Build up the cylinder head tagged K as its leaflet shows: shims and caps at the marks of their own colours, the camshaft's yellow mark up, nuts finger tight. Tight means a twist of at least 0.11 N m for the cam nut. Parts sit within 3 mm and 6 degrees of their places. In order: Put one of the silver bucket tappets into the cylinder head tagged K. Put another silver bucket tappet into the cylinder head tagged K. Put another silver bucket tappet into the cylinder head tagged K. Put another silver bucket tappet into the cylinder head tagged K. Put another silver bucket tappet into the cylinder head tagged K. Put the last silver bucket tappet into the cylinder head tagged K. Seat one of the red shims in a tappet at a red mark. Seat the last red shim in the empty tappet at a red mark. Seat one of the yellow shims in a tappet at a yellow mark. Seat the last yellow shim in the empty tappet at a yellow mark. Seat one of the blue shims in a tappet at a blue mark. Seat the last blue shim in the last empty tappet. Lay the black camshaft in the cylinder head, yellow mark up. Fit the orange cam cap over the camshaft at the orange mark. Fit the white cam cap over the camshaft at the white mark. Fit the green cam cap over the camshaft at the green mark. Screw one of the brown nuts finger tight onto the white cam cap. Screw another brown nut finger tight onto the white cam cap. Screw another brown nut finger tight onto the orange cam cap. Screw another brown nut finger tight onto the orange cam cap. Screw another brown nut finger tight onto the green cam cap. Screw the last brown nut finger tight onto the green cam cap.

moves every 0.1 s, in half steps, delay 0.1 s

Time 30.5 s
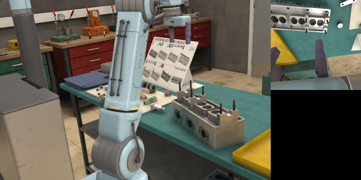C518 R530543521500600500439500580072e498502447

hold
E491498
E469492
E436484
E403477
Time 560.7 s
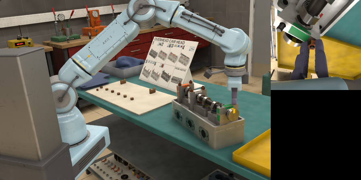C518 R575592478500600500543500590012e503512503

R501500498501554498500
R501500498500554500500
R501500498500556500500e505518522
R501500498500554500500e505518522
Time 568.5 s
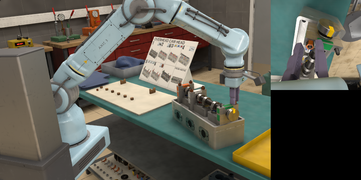C518 R573592475500600500441500419023e500505473

R503502503500494500500
R503502503
hold
hold
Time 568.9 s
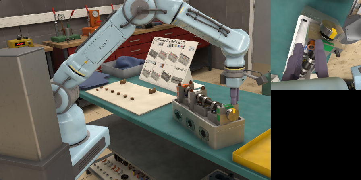C518 R574592475500600500445500416023e500505473

hold
R499500502500500500492
R499500502500500500477
hold
hold
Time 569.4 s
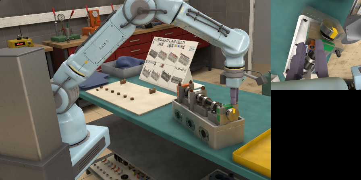C518 R573592475500600500445500416013e500505474

hold
hold
hold
R499500502500508500500
R499500502500516500500
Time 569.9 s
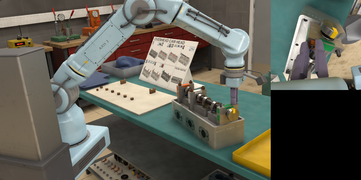C518 R573592475500600500444500417012e500505474

R499500502500526500500
R499500502500534500500
R499500502500544500500
R497502503500552500500
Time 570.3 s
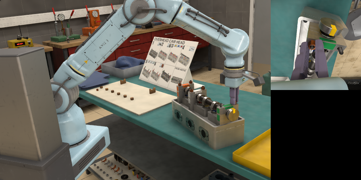C518 R573592476500600500428500431012e500505476

R497502503500554500500
R497502503500554500500
R497502503500554500500
R499502504500554500500
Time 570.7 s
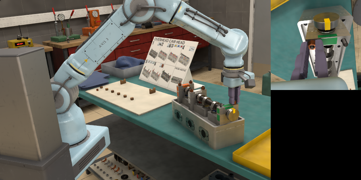C518 R573592476500600500406500466012e500505480

R499502504500554500500
R500502503500554500500
R500502503500554500500
R500500503500556500500
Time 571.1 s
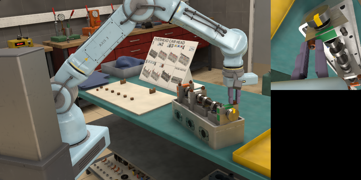C518 R573592477500600500400500506012e500505484

R500500503500554500500
R500500503500552500500e502504525
R500500503500554500500
R500500503500554500500
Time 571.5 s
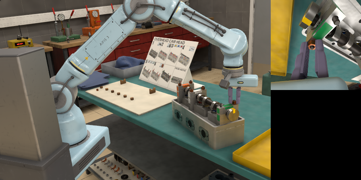C518 R573592477500600500411500545012e500505488

R502500501500554500500
R503500503500554500500
R503500503500554500500
R503500503500556500500
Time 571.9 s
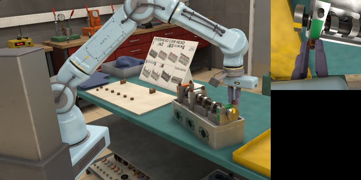C518 R573592478500600500437500577012e501507492

R503500503500554500500
R503500503500552500500
R503500503500554500500
R502500501500556500500
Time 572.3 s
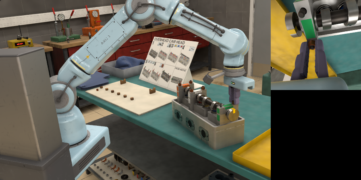C518 R574592478500600500473500596012e501508496

R503500500500554500500
R503500500500554500500
R503500500500554500500
R503500500500554500500
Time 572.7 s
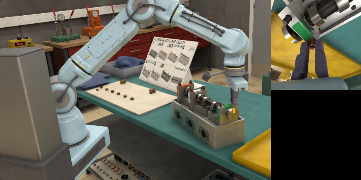C518 R574592478500600500514500599012e502510500

R503500500500554500500
R503500500500554500500
R501500498500554500500
R501500498500552500500e505514522
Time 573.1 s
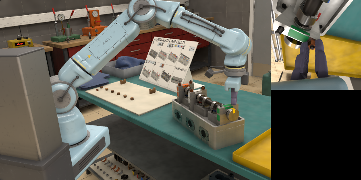C518 R575592478500600500553500585012e503512504

R501500498500554500500e505516522
R501500498500554500500e505514519
R501500498500554500500e504514517
R501500498500554500500e504514517
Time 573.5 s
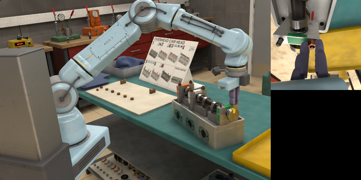C518 R575592477500600500582500557012e504516508

R503500497501556498500e504516517
R500500497501554498500
R500500497500552500500
R500500497500554500500
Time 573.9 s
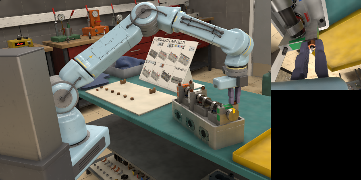C518 R576592477501600500598499519012e505519512

R500500497500554500500
R500500497500554500500
R500500497500554500500
R500500497500552500500
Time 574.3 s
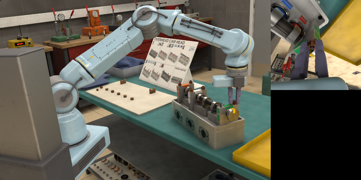C518 R576592476501600500598499478012e506522515

R498500499500554500500
R497500497500554500500
R497500497500554500500
R497500497500554500500
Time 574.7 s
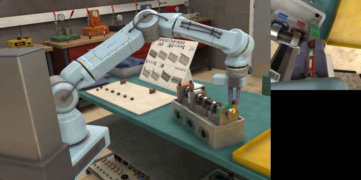C518 R575592476500600500581499441012e507526518

R497500497500554500500
R497500497501554498500e504524517
R497500497501554498500
R496500499500554500500
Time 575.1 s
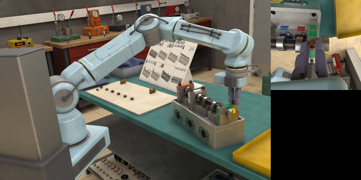C518 R575592475501600500550500413012e508531521

R496500499500554500500
R497500500500554500500
R497500500500554500500
R497500500500554500500
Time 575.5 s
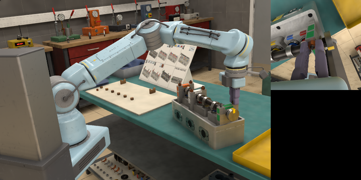C518 R574592475501600500511500401012e509535524

R497500500500552500500
R497500500500552500500
R497498500500548500500
R497498500500540500500
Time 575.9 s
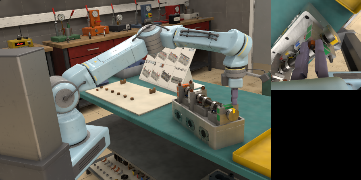C518 R574592475500600500471500404012e510540526

R497498500500528500500e504518508
R499498502500520500500
hold
hold
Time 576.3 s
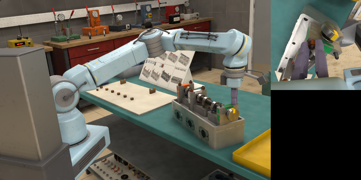C518 R574592475500600500453500412012e510543527

hold
hold
R499498502500508500500
R499498502500516500500
R499498502500518500500
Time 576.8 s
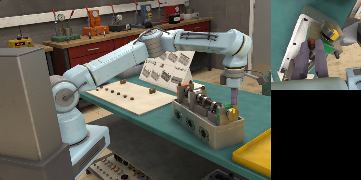C518 R574592475500600500449500414012e510543527

R499498502500518500500
R499498502500518500500
R499498502500518500500
R499498502501516498500
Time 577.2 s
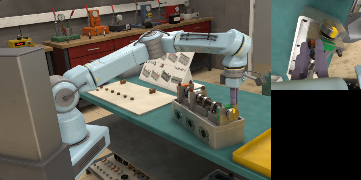C518 R573592475500600499438500421012e510545528

R499498502501514498500
R499498502500514500500
R500498500500512500500
R499498502500512500500
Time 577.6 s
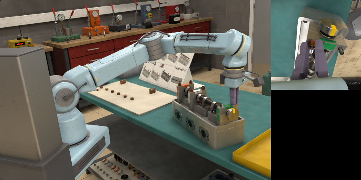C518 R573592476500600500430500428012e511546528

R499498502500512500500
R499498502500510500500
hold
R500498500500504500500
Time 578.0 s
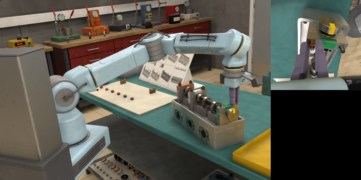C518 R573592476500600499426500433012e511547528

R500498500500506500500
hold
R499498502500504500500
R499498502500506500500
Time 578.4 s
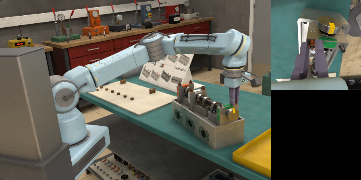C518 R573592476500600499424500435012e511547529

hold
R500498500501504498500
R500498500501504498500
R500498500500504500500
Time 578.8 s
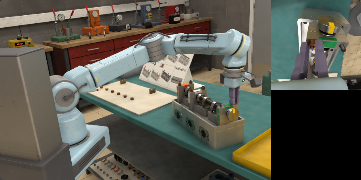C518 R573592476501600500422500437012e511548529

R500498500500504500500
R500498500500504500500
hold
hold
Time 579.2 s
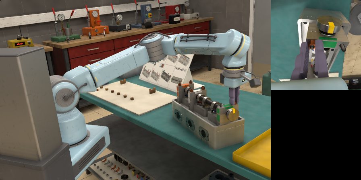C518 R573592476500600500421500438012e511548529

hold
R500498500500502500514
R500498500500502500508
hold
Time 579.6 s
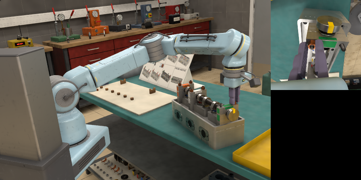C518 R573592476500600499421500439022e511548529

hold
R500500500
R498498499
R495498496
hold
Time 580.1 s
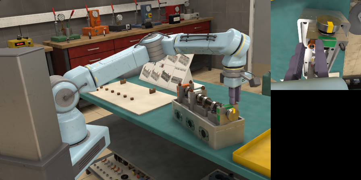C518 R573592475500600500421500439020e511547529

hold
hold
R500486500
R500474500500498500500
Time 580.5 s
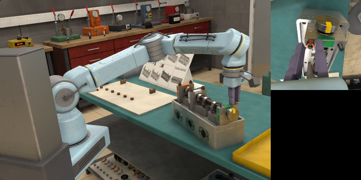C518 R573591475500600500421500439020e511547528

R497466503500492500500
R496466507502486501500
R494468511502476501500
R489470514500468500500
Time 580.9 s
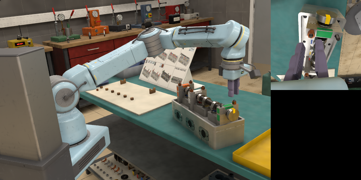C518 R572584476500600500428500431020e509540528

R475478534500464500500
R458484554500462500500
R448492566500462500500
R444498571500462500500e439476564
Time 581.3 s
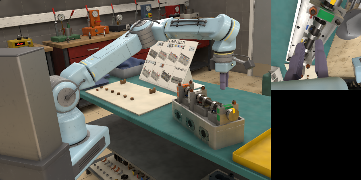C518 R564580487500600500450500413020e499532537

R444504573500462500500e436482561
R442504577499460502500e432478560
R443502575499462502500e431476552
R444502573502464501500e429476548
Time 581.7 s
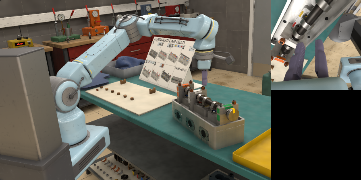C518 R551581503500600500477500403020e485527550

R442504577502462501500
R442502577500462500500
R443502578500462500500
R445502579500462500500
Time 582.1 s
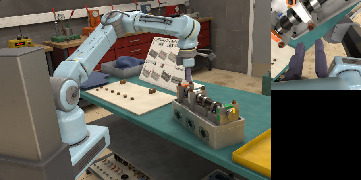C518 R539581520500600500506500400020e468523559

R446502575500462500500
R444504573500462500500
R443502575499462502500
R445502573499462502500
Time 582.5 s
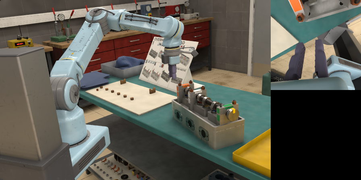C518 R527582536500600500535500406020e451519565

R445502573502462501500
R445502573502464501500
R443504575500462500500
R441508578500462500500
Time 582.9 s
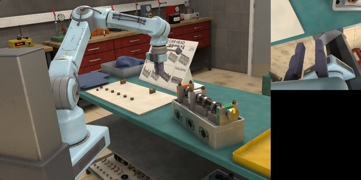C518 R514583552500600500560500420020e435516567

R443510575500462500500
R444510573500462500500
R444508571500462500500e443504503
R444508571500462500500
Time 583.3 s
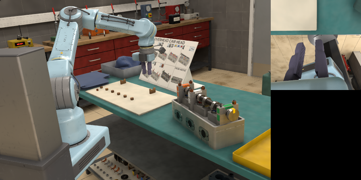C518 R502585568500600500581500441020e422516567

R446510569500462500500
R447512568502462501500
R443516569502462501500
R443516569500462500500
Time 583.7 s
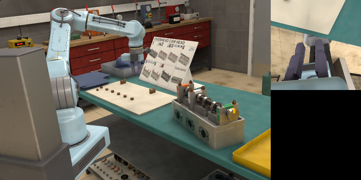C518 R490587583500600500594500466020e412517567

R443518569500462500500
R446520569500462500500
R444520571500462500500
R444516568500462500500
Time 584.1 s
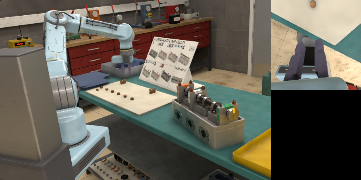C518 R477591598500600500600500494020e405519567

R442516567500462500500
R444518565502462501500e478518505
R445518563502462501500
R445518566500462500500
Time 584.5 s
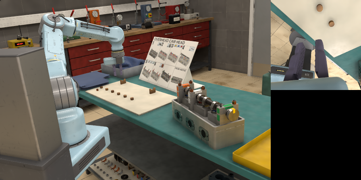C518 R465595613500600500597500524020e401523568

R444516568500462500500
R444518568500462500500
R444518568501462498500
R444518568503462500500
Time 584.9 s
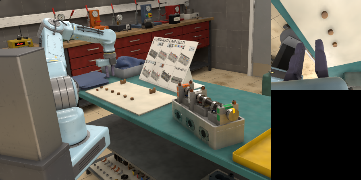C518 R453599628501600500586500550020e399527570

R444516568502462501500
R445518566500464500500
R442518567500462500500
R445520564500462500500
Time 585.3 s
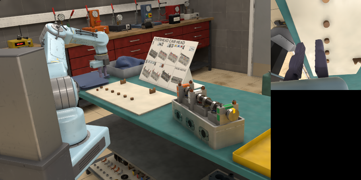C518 R440603643500600500569500573020e400534574

R453526557500462500500
R458538551502462501500
R468542539502462501500
R477544528502464501500
